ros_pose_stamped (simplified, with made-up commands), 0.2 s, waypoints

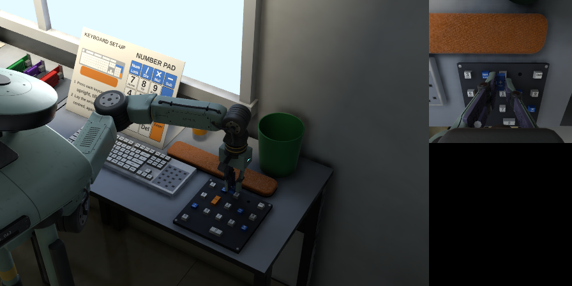R 716 -153 863, 1 0 -100, 18 -98 0, 16. Base. Camera -333 -977 2169, 57 50 -65, 66 -75 1
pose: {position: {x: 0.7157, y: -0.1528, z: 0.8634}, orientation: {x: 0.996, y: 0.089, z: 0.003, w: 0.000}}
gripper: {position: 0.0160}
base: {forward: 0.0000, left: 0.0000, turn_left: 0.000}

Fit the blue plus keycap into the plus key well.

pose: {position: {x: 0.6991, y: -0.1033, z: 0.8639}, orientation: {x: 0.996, y: 0.089, z: -0.001, w: -0.002}}
gripper: {position: 0.0116}
